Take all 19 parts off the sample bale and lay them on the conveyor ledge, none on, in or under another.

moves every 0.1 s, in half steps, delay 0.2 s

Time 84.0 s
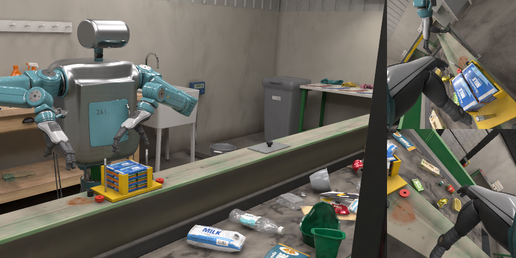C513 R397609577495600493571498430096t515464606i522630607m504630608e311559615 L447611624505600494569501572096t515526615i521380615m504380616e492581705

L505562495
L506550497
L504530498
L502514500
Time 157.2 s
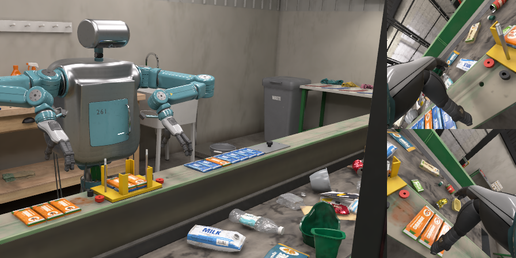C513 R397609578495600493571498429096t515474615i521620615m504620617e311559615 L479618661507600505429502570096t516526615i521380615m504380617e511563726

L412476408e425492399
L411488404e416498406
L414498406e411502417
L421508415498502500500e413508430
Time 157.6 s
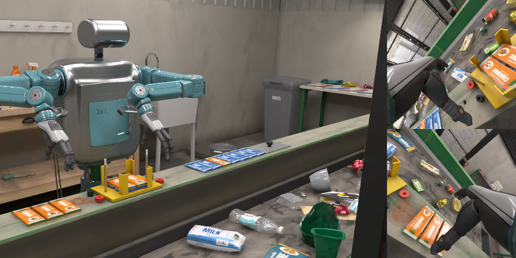C513 R397609578495600493571498429096t515474615i521620615m504620617e311559615 L461613641507600505429501570096t516526615i521380615m504380617e495561704

L440532439e431520452
L463554462e455542476
L486568484e477560493
L498572496e489568505
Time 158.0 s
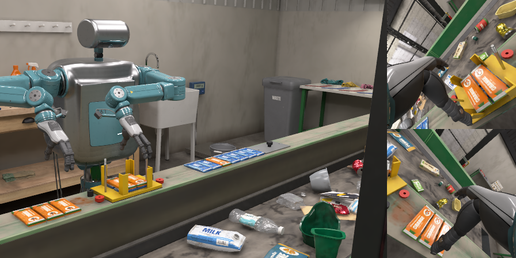C513 R397609577495600493571498429096t515474615i521620615m504620617e311559615 L448617629507600505429501571096t516526615i521380615m504380617e480565693

L502572502e494574513
L502568502e492572515
L502558502e492556513
L502544502e493540511
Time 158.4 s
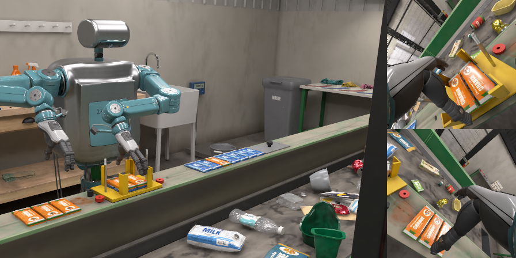C513 R397609578495600493571498429096t515474615i521620615m504620617e311559615 L447632627507600505429502571096t516526615i521380615m504380617e477580695

L500524502e497522508
L500508502
hold
hold
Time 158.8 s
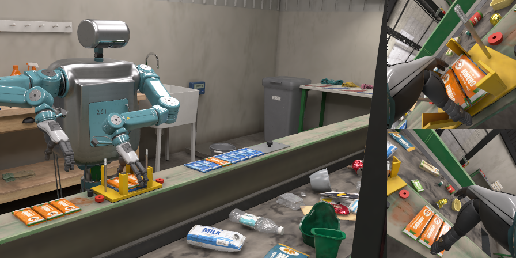C513 R397609577495600493571498429096t515474615i521620615m504620617e311559615 L447640628507600505429502571096t516526615i521380615m504380617e476586697

hold
Lt500496503i500505504m501506504
L502502500t500495503
Li500506504
Lt500497501i500507504m500506503
Li500507504m500505503
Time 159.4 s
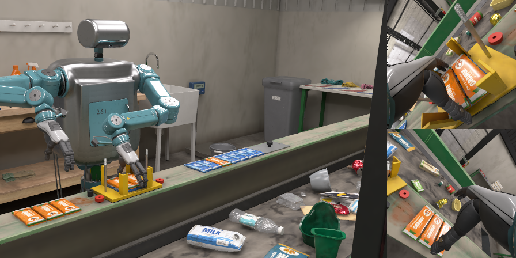C513 R397609578495600493571498429096t515474615i521620615m504620617e311559615 L447640628507600504429502571096t516523617i521384618m504385620e476586697

Li500501501m500505503
Lt500502499i500502501m499500500
Lt500497501i500505501m500500499
Lt499493503i500508503m500502500
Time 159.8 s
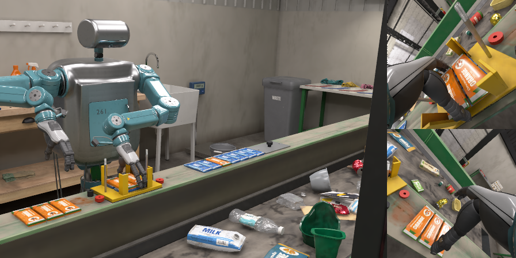C513 R397609578495600493571498429096t515474615i521620615m504620617e311559615 L447640628507600504429502571096t516522617i521387621m504389623e476586697

Li500506502
hold
Li500506502
Lt500496501m500503500
